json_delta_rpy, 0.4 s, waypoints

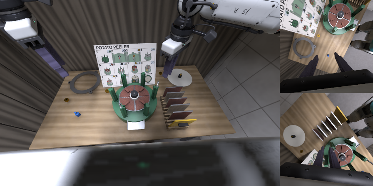R 466 -153 276, 0 0 -100, -67 74 0, 20. L 450 293 345, 0 0 -100, -86 -51 0, 70. Base. Head -3 56. Camera 141 -4 598, 56 -3 -83, -5 -100 0

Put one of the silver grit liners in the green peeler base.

{"right": {"position": {"x": 5.3, "y": -40.0, "z": -4.3}, "rotation": {"roll": -0.4, "pitch": 0.1, "yaw": 25.4}}, "left": {"position": {"x": 0.1, "y": 0.1, "z": -0.1}}, "base": {"forward": -0.1, "left": 0.0, "turn_left": 0.0}, "head": {"pan": 0.1, "tilt": 0.0}}
